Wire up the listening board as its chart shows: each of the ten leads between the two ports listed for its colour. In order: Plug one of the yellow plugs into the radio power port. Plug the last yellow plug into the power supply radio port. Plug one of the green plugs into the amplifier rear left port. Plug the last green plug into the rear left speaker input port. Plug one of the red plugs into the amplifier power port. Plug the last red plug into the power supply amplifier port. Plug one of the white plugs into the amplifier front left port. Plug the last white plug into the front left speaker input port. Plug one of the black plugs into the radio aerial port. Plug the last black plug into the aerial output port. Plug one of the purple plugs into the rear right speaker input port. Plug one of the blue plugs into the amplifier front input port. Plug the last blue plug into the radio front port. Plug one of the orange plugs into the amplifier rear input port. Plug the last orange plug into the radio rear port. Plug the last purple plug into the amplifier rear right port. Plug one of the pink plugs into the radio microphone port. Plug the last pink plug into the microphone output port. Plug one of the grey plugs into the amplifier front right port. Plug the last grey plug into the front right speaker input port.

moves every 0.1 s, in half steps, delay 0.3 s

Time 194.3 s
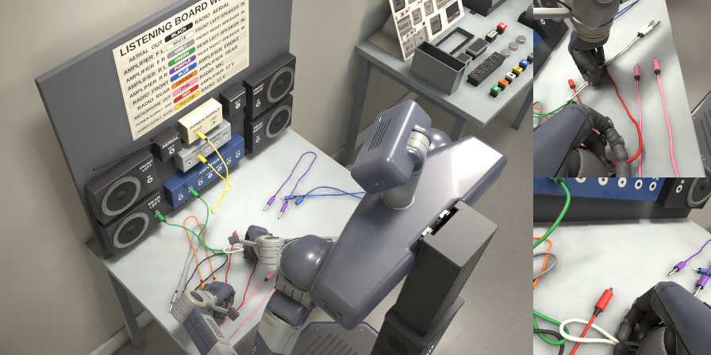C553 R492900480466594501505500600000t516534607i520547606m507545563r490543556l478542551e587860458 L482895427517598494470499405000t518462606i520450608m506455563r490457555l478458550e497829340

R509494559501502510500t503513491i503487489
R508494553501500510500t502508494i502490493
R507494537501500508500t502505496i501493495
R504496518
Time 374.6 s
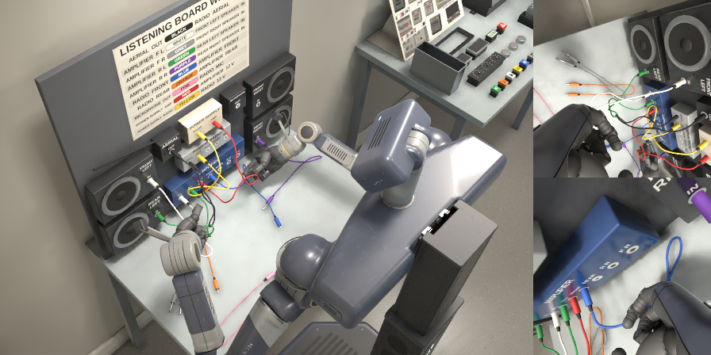C553 R492868525436515425458575551013t517527606i517566607m507543574r490540567l479539559e600854505 L465798442528515595538408503013t518472606i518433608m507456574r490460566l479461559e481825350

R523504489522472514500
R523504487522472514500
R523506487522472514500
R523506487522472514500
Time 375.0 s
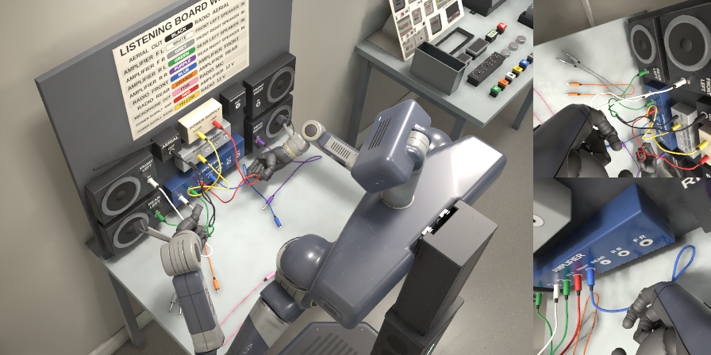C553 R497869523451523416440561552013t517527606i517566607m507543574r490540567l479539559e602854505 L465798442528515595538408503013t518472606i518433608m507456574r490460566l479461559e481825350

R523506487522474515500
R523506487522474515500
R523508487524472513500
R521508487524472513500
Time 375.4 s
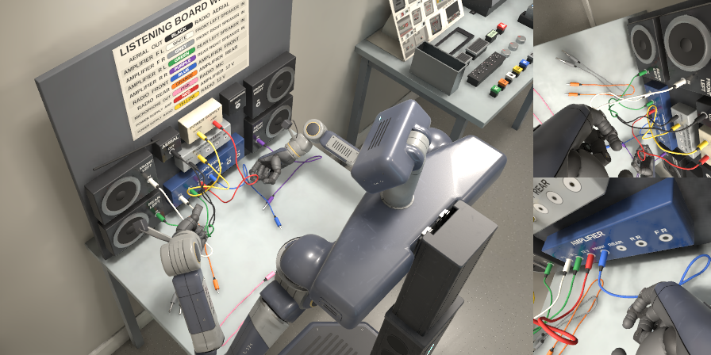C553 R502871520466533412424545546013t517527606i517566607m507543574r490540567l479539559e602853506 L465798442528515595538408503013t518472606i518433608m507456574r490460566l479461559e481825350

R521506487522472514500
R521506487522472514500
R521508487522472514500
R520510485522472514500
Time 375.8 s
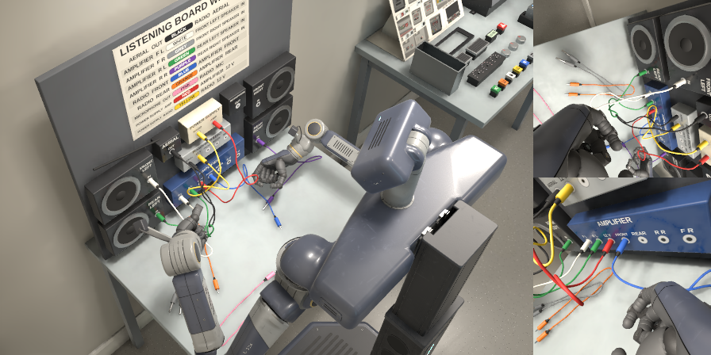C553 R507873517480545413411529536013t517527606i517566607m507543574r490540567l479539559e603853506 L465798442528515595538408503013t518472606i518433608m507456574r490460566l479461559e481825350

R521510487524474515500e507496505
R521510487524472515500
R521510487522472514500
R519514488522472514500
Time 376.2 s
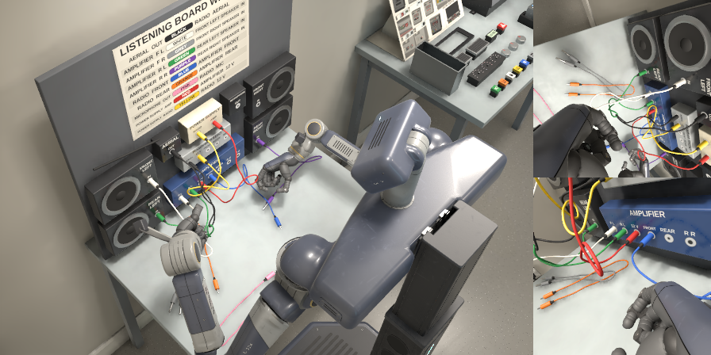C553 R512876515492558419403514519013t517527606i517566607m507543574r490540567l479539559e603853507 L465798442528515595538408503013t518472606i518433608m507456574r490460566l479461559e481825350

R513518492522474514500
R509520493522474514500
R505522495522472514500
R502524498522472514500
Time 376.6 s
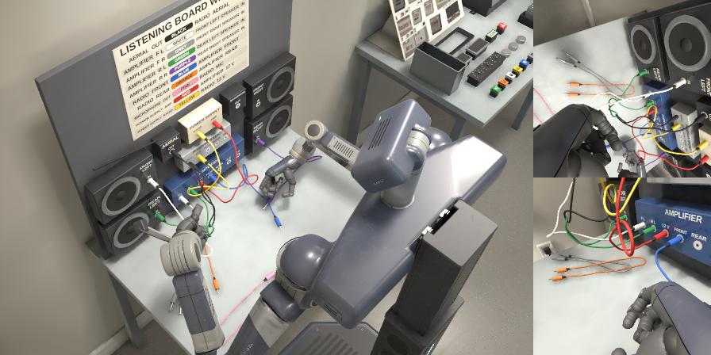C553 R516879513501571430400501500013t517527606i517566607m507543574r490540567l479539559e605852507 L465798442528515595538408503013t518472606i518433608m507456574r490460566l479461559e481825350

R500530500522476512500
R502536500517480510500
R502524498509488507500
hold
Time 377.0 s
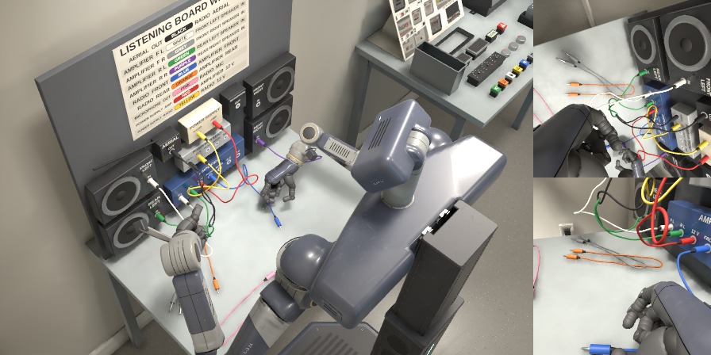C553 R517886513507583445403493477013t517527606i517566607m507543574r490540567l479539559e603851509 L465798442528515595538408504013t518472606i518433608m507456574r490460566l479461559e481825350

hold
hold
R499514476513492505500
R499532456523484507500
R499536460521484506500
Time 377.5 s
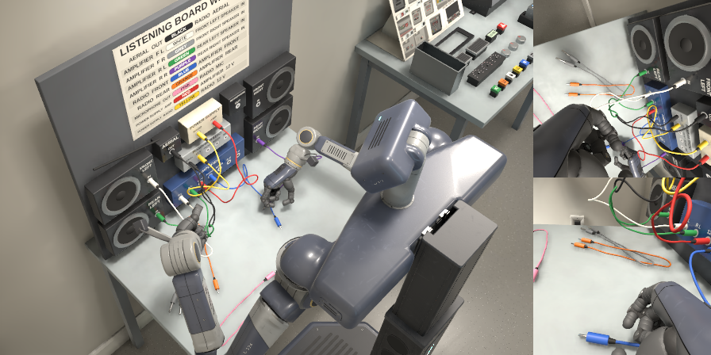C553 R517890513507585449405491471013t517527606i517566607m507543574r490540567l479539559e602851509 L465798442528515595538408504013t518472606i518433608m507456574r490460566l479461559e481825350

R499534478515490504500e503506492
R501528490
R502522500
hold
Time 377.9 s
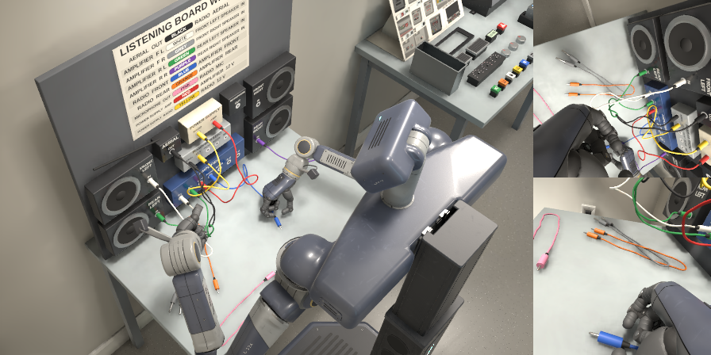C553 R517895507508591460408491462013t517527606i517566607m507543574r490540567l479539559e603854505 L465798442528515595538408503013t518472606i518433608m507456574r490460566l479461559e481825350

R502502500
hold
hold
Rt500504500i500495500
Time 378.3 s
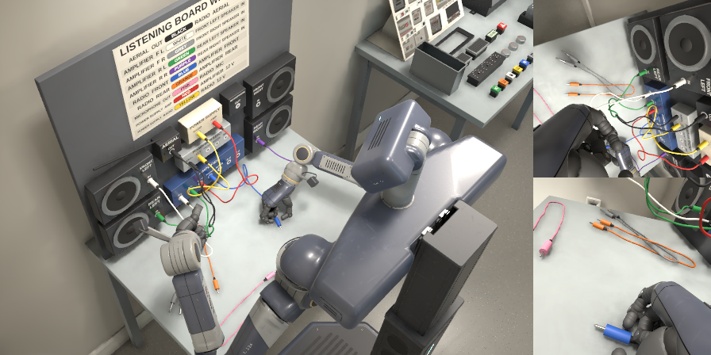C553 R516900506508592463409492460013t517527606i517566607m507543574r490540567l479539559e604854504 L465798442528515595538408504013t518472606i518433608m507456574r490460566l479461559e481825350

R502500500
Rt500504500i500495500
Ri500495500
R502500500t500502500i500495500
Rt500502500i500495500
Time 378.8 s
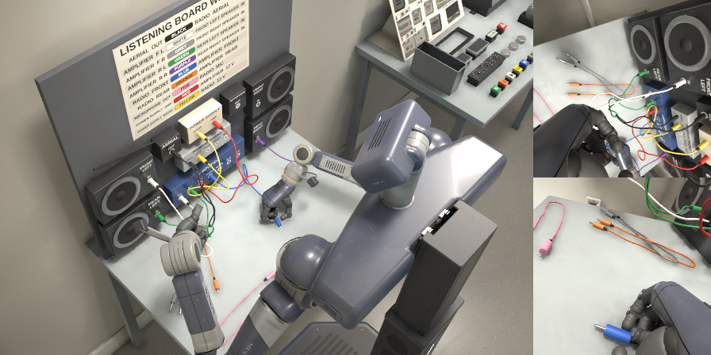C553 R516900506508592463409492460008t517530606i518563608m507543574r490540567l479539559e604854504 L465798442528515595538408503013t518472606i518433608m507456574r490460566l479461559e481825350

Rt500503500i500495500
Rt500502499i500497498r500500499
Rt501508496i502492494m500500498r500500497l500500498
Rt502515492i503486490m500500497
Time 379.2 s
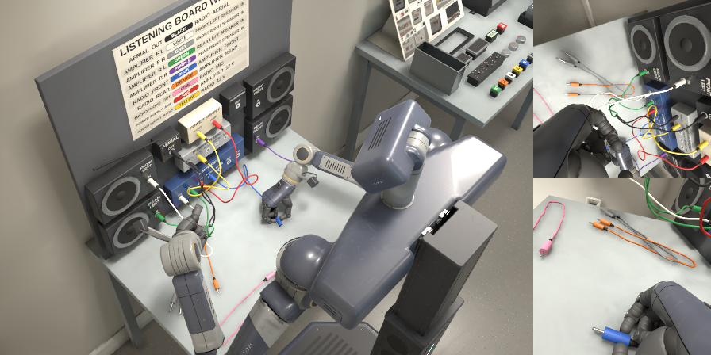C553 R516900506508592463409492460003t517533606i518558608m507543574r490540567l479539559e604854504 L465798442528515595538408503013t518472606i518433608m507456574r490460566l479461559e481825350

Ri503487492m500500497r500500497l501500497
Rt501509495i501491495m500500497r500500497
Rt501505497i501494497m500500497r500500497l501501498
Rm500500497r500500497l500500498
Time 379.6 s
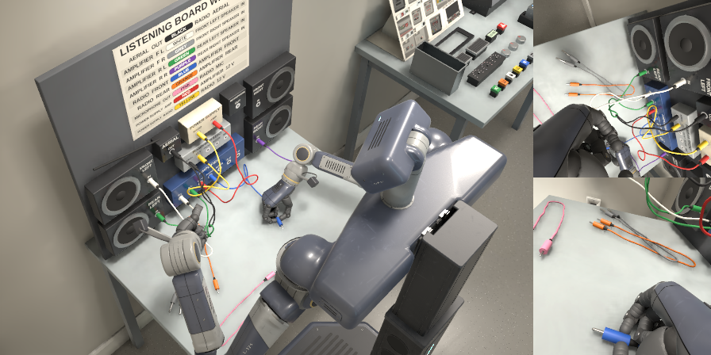C553 R516900506508592463409492460001t518534605i519556607m507543572r490540564l479539558e604854504 L465798442528515595538408503013t518472606i518433608m507456574r490460566l479461559e481825350

Rm500500497r500500497l500500498
Rm500500497l500500498
Rm500500497r500501497l500501498
hold
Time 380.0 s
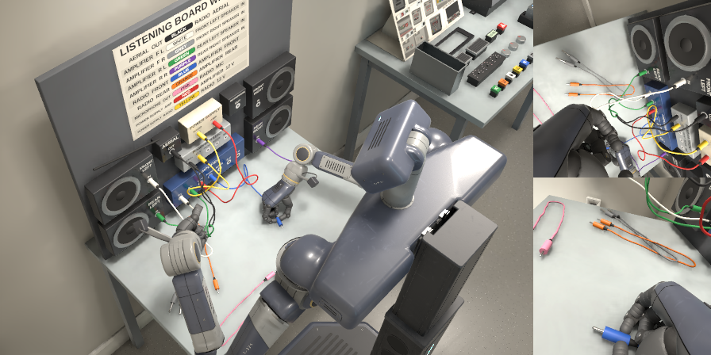C553 R516900506508592463409492460001t518534606i519557607m507544568r490540561l479540555e604854504 L465798442528515595538408503013t518472606i518433608m507456574r490460566l479461559e481825350

Rt500505497m500501498l500501499
Rr500501499l500501499e495502495
Re488508481
Re483512472
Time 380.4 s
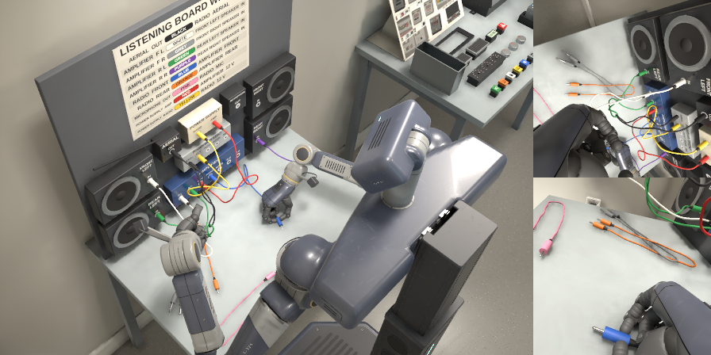C553 R516900506508592463409492460001t518534606i519557607m507544564r490541558l479541552e604854504 L465798442528515595538408503013t518472606i518433608m507456574r490460566l479461559e481825350

Rm500501499r499501499e481512472 L502500500
Re481510474
Re481510476
Re481508478
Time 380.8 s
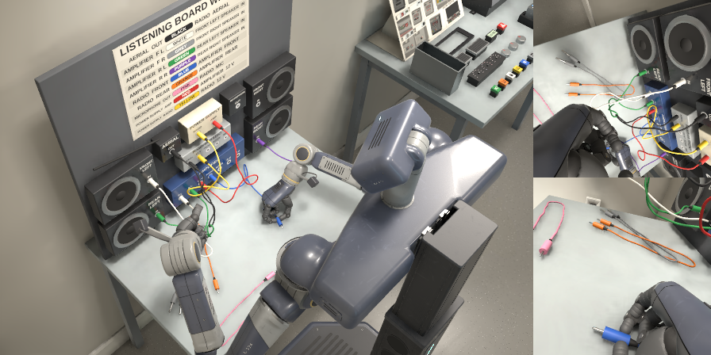C553 R516900506508592463409492460001t518535606i519557607m507545563r490541557l478541551e601856500 L465798442528515595538408504013t518472606i518433608m507456574r490460566l479461559e481825350

Re481506478
R503496496
R507486487e496506480
R511472476500502500500
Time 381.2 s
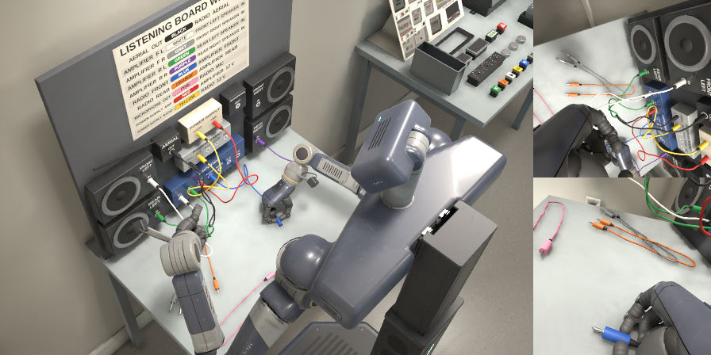C553 R516900506508592463409492460001t518535606i519557607m507546562r490542556l478541551e597858493 L465798442528515595538408503013t518472606i518433608m507456574r490460566l479461559e481825350

R516462462500508496500
R514458452497518494500
R514460446495526491500t500506496i501493496r500501499
R513464442495532489500t501508495i502491495
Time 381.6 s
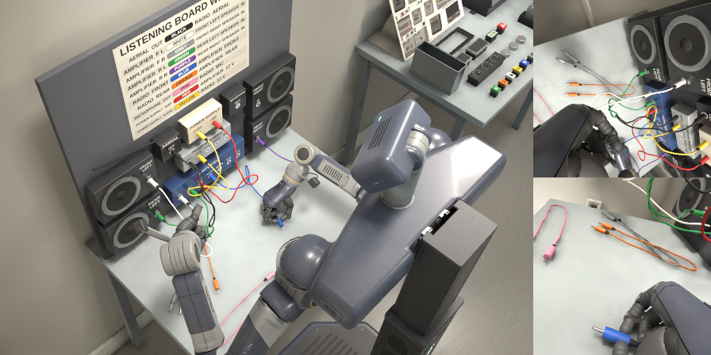C553 R518897503508592463408492461001t518535606i519557607m507546562r490542556l478541551e597860489 L465798442528515595538408504013t518472606i518433608m507456574r490460566l479461559e481825350

R509468439494534487500t501510495i502489494
R507470437492534487500t501512494i503488493
R506472435492534487500t501513492i503486491
R506474435494534487500t501515492
